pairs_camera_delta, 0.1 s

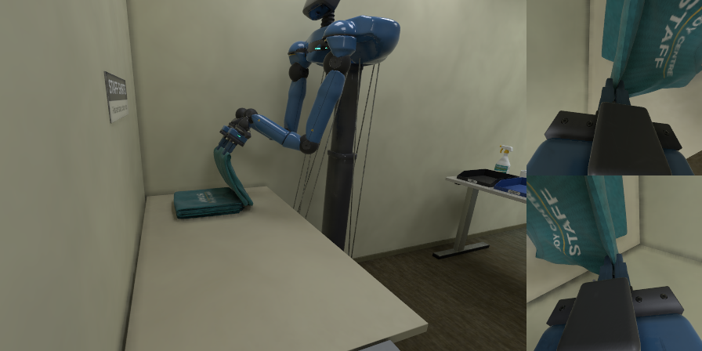R -239 -148 1491, -56 83 3, -76 -49 -43, 8. L -187 -110 1354, -56 83 3, 76 49 43, 8. Base. Camera 571, 3 -96 -27

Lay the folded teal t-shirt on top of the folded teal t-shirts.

R: position x=-16 y=+9 z=-3 rotation rx=+0.2 ry=+0.1 rz=-0.5 grip=-3 | L: position x=-17 y=+10 z=-3 rotation rx=+0.2 ry=+0.1 rz=-0.5 grip=-3 | base forward=+0 left=+0 turn_left=+0.0
